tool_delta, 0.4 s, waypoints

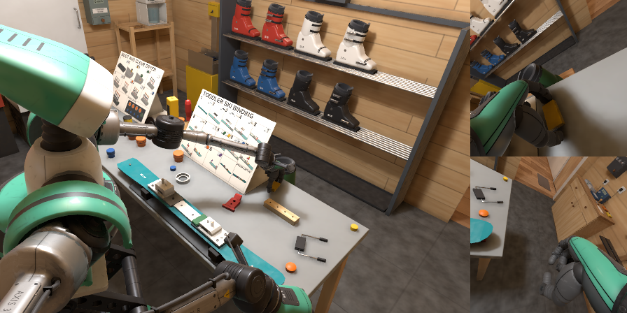R 126 621 350, 1 100 1, 96 -1 27, 7, tips 17 31 106, 18 63 107, 7 44 74, -10 40 66, -21 39 60. L 196 802 1022, -1 100 1, -55 1 -84, 64, tips 15 -8 125, 24 -86 126, 6 -86 126, -10 -40 66, -22 -39 60. Base. Camera 817, 3 55 83, 100 -5 0

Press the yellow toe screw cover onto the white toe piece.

R500500500500500500499t500500501i500500500m500500500r500500500l500500500 L500499500500501500473t500487500i500515500m500515500r500500500l500500499 B500500500
